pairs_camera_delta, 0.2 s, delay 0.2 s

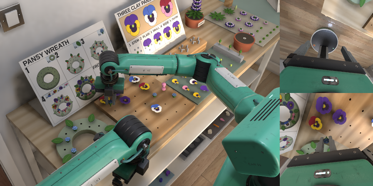R -122 35 1245, -4 69 72, 100 6 1, 17. L -25 243 858, -4 70 72, 53 -59 61, 110. Base. Camera 1019, 4 -69 -72

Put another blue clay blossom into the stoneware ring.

R: position x=-69 y=+48 z=-45 rotation rx=-0.4 ry=+2.4 rz=+2.9 grip=-17 | L: position x=+0 y=+0 z=+0 | base forward=+0 left=+0 turn_left=+0.0
